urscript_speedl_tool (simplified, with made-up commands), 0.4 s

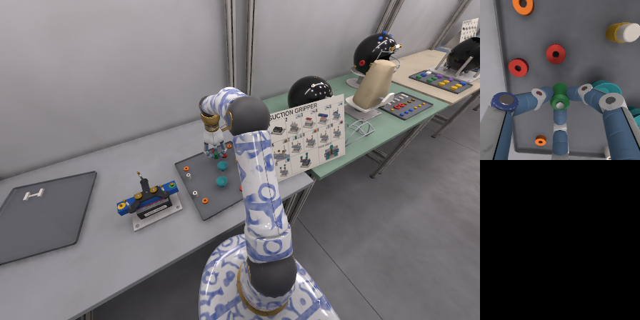R -115 600 602, 0 100 0, 14 0 -99, 19, tips 0 -18 146, 15 8 146, -15 9 146. Base. Head -30 47. Camera 657, 0 73 68, 100 0 0

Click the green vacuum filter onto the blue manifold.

speedl(in_tool([-0.072, 0.081, -0.132, -0.01, -0.01, -0.03]), a=5)
rq_move(248)
set_thumb([0.000, 0.000, 0.000])
set_index([0.000, 0.000, 0.000])
set_middle([0.000, 0.000, 0.000])
set_base([0.000, 0.000, 0.000])
set_head([0.00, 0.00])
